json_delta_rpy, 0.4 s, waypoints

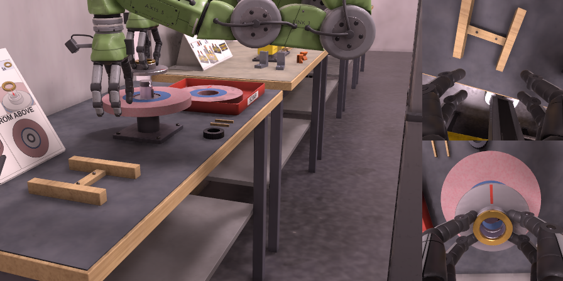R 618 6 207, 0 0 -100, -1 100 0, 40, tips 19 -28 146, 18 28 146, -18 28 146, -18 -28 146. L 515 327 180, 0 0 -100, 29 -96 0, 80, tips 18 48 147, 18 -48 147, -18 -48 147, -18 48 147. Base. Camera -48 1185 439, 35 -88 -33, -93 -37 -2

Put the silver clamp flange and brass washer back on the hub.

{"right": {"position": {"x": 5.2, "y": -4.5, "z": -9.5}, "rotation": {"roll": 0.0, "pitch": -0.3, "yaw": -0.1}, "grip": 0.20, "thumb": {"thumb_x": -1.0, "thumb_y": 29.2, "thumb_z": -12.0}, "index": {"index_x": 2.0, "index_y": -41.0, "index_z": -20.0}, "middle": {"middle_x": 2.0, "middle_y": -40.2, "middle_z": -19.0}, "ring": {"ring_x": 2.0, "ring_y": 40.0, "ring_z": -20.0}}, "left": {"position": {"x": -0.8, "y": 0.2, "z": 0.4}, "thumb": {"thumb_x": 0.0, "thumb_y": -0.1, "thumb_z": 0.0}, "index": {"index_x": 0.0, "index_y": 0.6, "index_z": -0.2}, "middle": {"middle_x": 0.0, "middle_y": -0.3, "middle_z": 0.0}, "ring": {"ring_x": 0.0, "ring_y": -0.5, "ring_z": 0.1}}}
